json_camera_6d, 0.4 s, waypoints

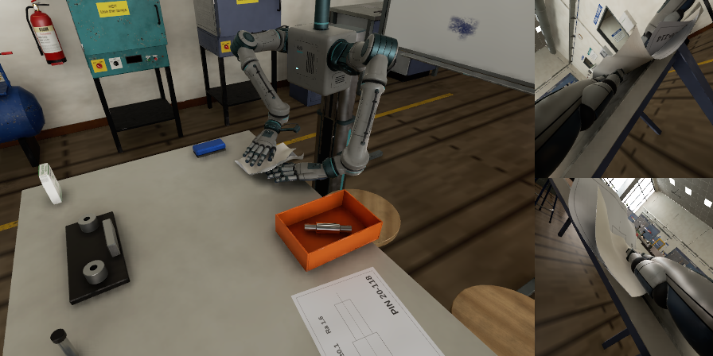R -13 -46 1189, -19 94 28, -34 21 -92, 25, tips 50 105 74, 27 141 92, 4 150 97, -18 142 92, -40 121 80. L 86 32 1062, -40 71 58, 91 40 14, 27, tips 55 -104 74, 27 -141 91, 4 -150 97, -18 -142 92, -39 -120 81. Camera 1492, -2 -81 -59
{"right": {"position": [-0.013, -0.046, 1.189], "rotation": [0.923, 0.267, -0.276, -0.335, 0.210, -0.919], "gripper": 0.025, "thumb": [0.050, 0.105, 0.074], "index": [0.027, 0.141, 0.092], "middle": [0.004, 0.150, 0.097], "ring": [-0.018, 0.142, 0.092], "little": [-0.040, 0.121, 0.080]}, "left": {"position": [0.086, 0.032, 1.062], "rotation": [0.134, -0.579, 0.804, 0.906, 0.401, 0.138], "gripper": 0.027, "thumb": [0.055, -0.104, 0.074], "index": [0.027, -0.141, 0.091], "middle": [0.004, -0.150, 0.097], "ring": [-0.018, -0.142, 0.092], "little": [-0.039, -0.120, 0.081]}}

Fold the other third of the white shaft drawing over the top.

{"right": {"position": [-0.014, -0.040, 1.194], "rotation": [0.923, 0.276, -0.269, -0.332, 0.215, -0.919], "gripper": 0.023, "thumb": [0.051, 0.104, 0.074], "index": [0.027, 0.139, 0.094], "middle": [0.004, 0.146, 0.101], "ring": [-0.018, 0.142, 0.091], "little": [-0.040, 0.121, 0.080]}, "left": {"position": [0.085, 0.030, 1.062], "rotation": [0.130, -0.580, 0.804, 0.906, 0.398, 0.141], "gripper": 0.027, "thumb": [0.056, -0.104, 0.075], "index": [0.027, -0.141, 0.091], "middle": [0.004, -0.149, 0.097], "ring": [-0.017, -0.142, 0.092], "little": [-0.039, -0.119, 0.082]}}
